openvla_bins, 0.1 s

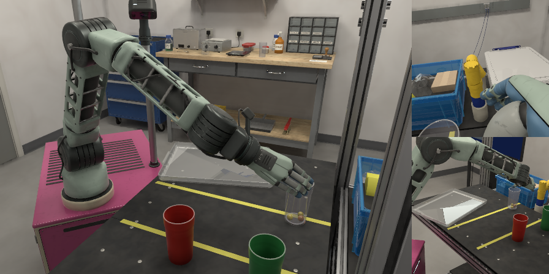R 190 86 715, 51 44 74, 70 29 -66, 81, tips 13 -10 103, 18 89 104, 3 89 105, -11 90 102, -24 88 86. Camera 528, 0 -92 -39

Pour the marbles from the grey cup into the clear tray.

130 129 132 128 128 128 255 128 128 128 128 128 128 128 128 128 128 128 128 128 128 128
